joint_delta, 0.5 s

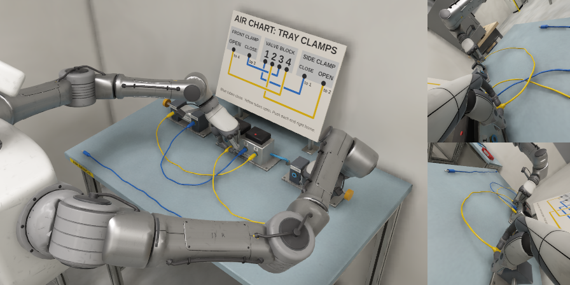R joints 53 43 -34 62 93 -78 -78, 752 -311 48, 17 0 -99, 0 100 0, 0, tips 18 41 122, 19 62 123, 7 49 67, -11 47 59. L joints 68 30 -66 70 93 -52 -50, 754 20 48, 19 0 -98, 0 100 0, 0, tips 18 -43 123, 19 -64 123, 7 -49 67, -11 -47 59. Torso joints 769. Base. Camera -165 -793 1021, 57 55 -61, 67 -74 -3

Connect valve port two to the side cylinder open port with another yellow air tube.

R501499500501499501503500t502511495i502491496m500500500r500500501 L500500501499501499498500t502488495i502511495m500500500r500500501 B500500500
